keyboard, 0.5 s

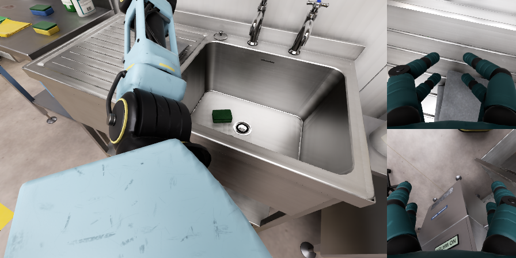R 427 268 -177, 0 100 0, -34 0 94, 112, tips 19 -66 131, 19 66 131, -19 66 131, -19 -66 131. L -196 332 826, 15 76 63, 98 0 -22, 33, tips 19 24 131, 19 -25 131, -19 -25 131, -19 24 131. Camera 1302, 0 80 59, 100 0 0

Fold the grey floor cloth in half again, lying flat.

L> d1 f12
